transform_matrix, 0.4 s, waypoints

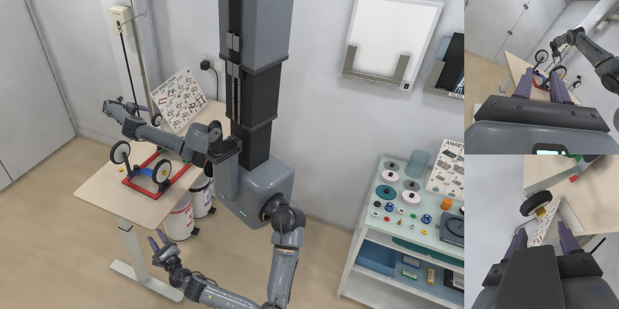R -3 -853 1111, -83 14 -53, 49 -24 -84, 64. L 390 -136 1068, -11 -98 14, -86 17 49, 36. Base. Camera 707 695 2228, -50 -56 -66, -74 67 -1
right matrix: 0.246 0.493 -0.834 -0.003 0.961 -0.237 0.143 -0.853 -0.127 -0.837 -0.532 1.111; gripper: 0.064
left matrix: 0.507 -0.855 -0.109 0.390 0.070 0.167 -0.983 -0.136 0.859 0.491 0.145 1.068; gripper: 0.036
base: 0.000 0.000 0.000

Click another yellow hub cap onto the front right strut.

right matrix: 0.407 0.480 -0.777 0.003 0.766 -0.643 0.004 -0.832 -0.497 -0.597 -0.630 1.130; gripper: 0.083
left matrix: 0.507 -0.855 -0.109 0.390 0.071 0.168 -0.983 -0.136 0.859 0.491 0.146 1.068
